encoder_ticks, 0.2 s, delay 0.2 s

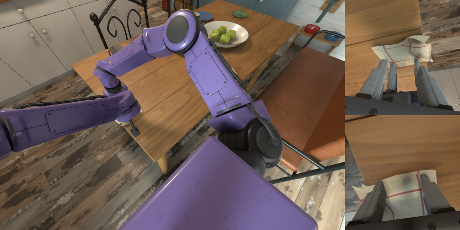R joints 116 18 37 79 111 67 19, 578 -161 774, 0 0 -100, 0 -100 0, 57. L joints 124 -11 58 94 70 60 -114, 478 -141 841, 53 -13 -84, 42 90 12, 49. Torso joints 632. Camera 99 -49 1335, 39 -38 -84, -69 -72 0
3368,2250,2468,2948,3314,2805,2261,57,3454,1928,2713,3122,2847,2726,748,49,632

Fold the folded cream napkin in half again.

3362,2249,2467,2945,3314,2801,2263,57,3341,1842,2712,2971,2797,2815,909,49,632
